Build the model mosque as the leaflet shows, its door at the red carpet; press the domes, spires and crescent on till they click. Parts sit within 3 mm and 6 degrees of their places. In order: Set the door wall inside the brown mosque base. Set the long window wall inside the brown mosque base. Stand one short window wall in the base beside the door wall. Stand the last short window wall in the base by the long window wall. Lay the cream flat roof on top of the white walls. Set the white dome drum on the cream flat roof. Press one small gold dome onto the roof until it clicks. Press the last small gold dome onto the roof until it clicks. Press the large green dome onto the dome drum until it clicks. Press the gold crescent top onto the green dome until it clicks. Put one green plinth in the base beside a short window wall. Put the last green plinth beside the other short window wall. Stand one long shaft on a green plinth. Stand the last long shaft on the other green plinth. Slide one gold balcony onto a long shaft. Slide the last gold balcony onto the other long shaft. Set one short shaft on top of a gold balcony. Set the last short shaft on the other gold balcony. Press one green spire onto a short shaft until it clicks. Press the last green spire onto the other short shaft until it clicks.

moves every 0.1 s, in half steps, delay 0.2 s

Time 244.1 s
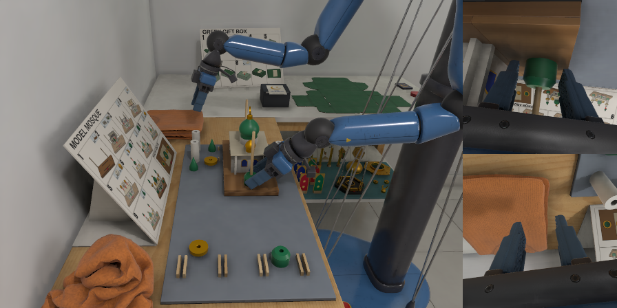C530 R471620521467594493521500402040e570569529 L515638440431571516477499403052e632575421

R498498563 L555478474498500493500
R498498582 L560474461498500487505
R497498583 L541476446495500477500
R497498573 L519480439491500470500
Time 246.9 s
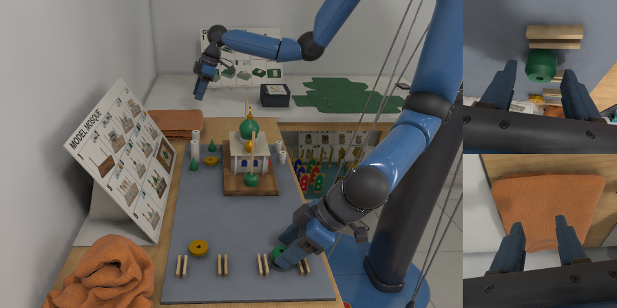C530 R470619546467594493521500402040e569568537 L528642374446583512478500403057e613577425

L500504500500500500460
L500500500500500500460
L502500501500500500460
L502500501
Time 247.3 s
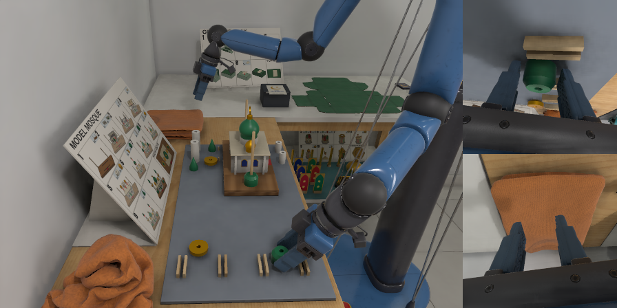C530 R470619546467594493521500402040e569568537 L528644374446583512478500403039e613577425

hold
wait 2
L500478500
L500454500
L500426500
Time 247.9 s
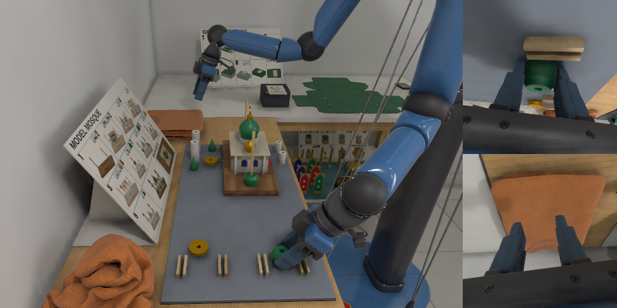C530 R470619546467594493521500402040e569568537 L528642374446583512478500403039e613577425

L496404505
L489404526500498500500
L483414549500494500500
L478428571502492501500
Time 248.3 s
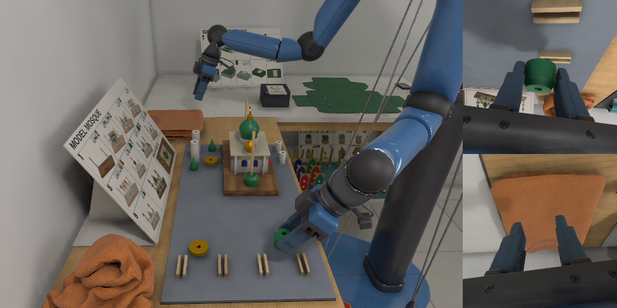C530 R470619546467594493521500402040e569568537 L527623377446583511479499402039e615577427

L474436582502490501500
L473440586502490501500
L473440586501490503500
L473440586499490502500
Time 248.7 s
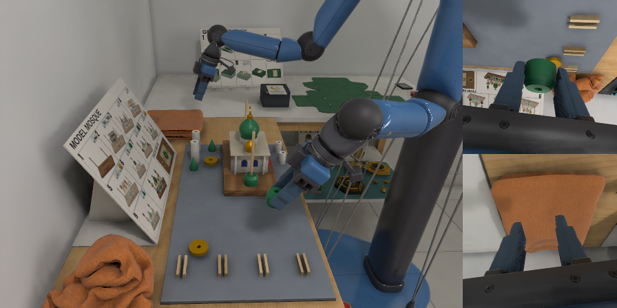C530 R470619546467594493521500402040e569568537 L522608393445583507486499401039e622577429

L473440586500490500500
L473440586502490501500
L473442586502490501500
L476446589502490501500
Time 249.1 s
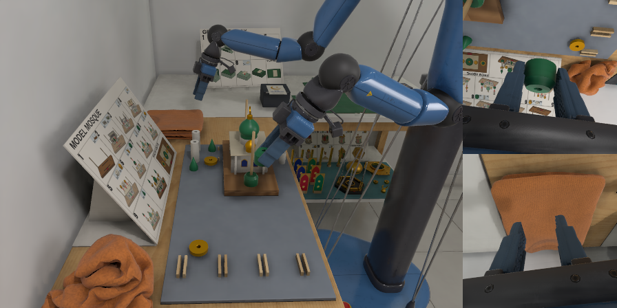C530 R470619546467594493521500402040e569568537 L516595412444583502495499400039e622577425

L479454592502490501500
L486462599501490498500
L491470602501488498500
L495478604502488501500
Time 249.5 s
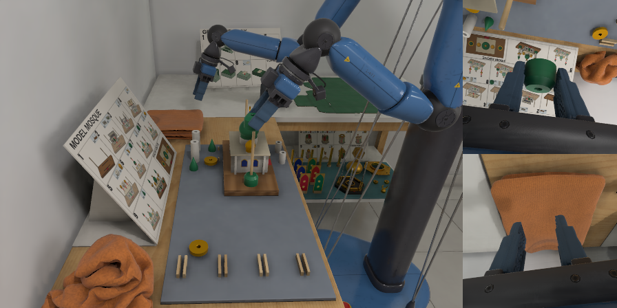C530 R470619546467594493521500402040e569568537 L512585433444583497503499400039e613577423

L498484605502488501500
L505492605500488500500
L507496606500488500500
L506500608503488499500
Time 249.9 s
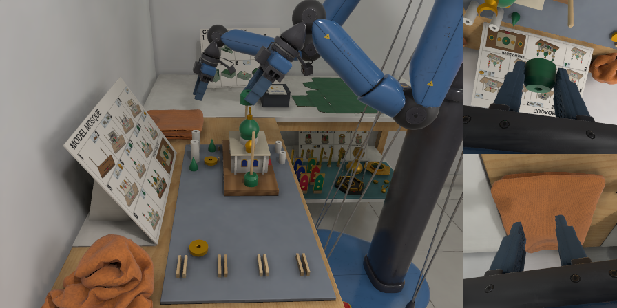C530 R470619546467594493521500402040e569568537 L512581456445583492513499401039e603577428

L506502608503488499500
L507504606500488500500
L508504602500488500500
L509510587501490498500
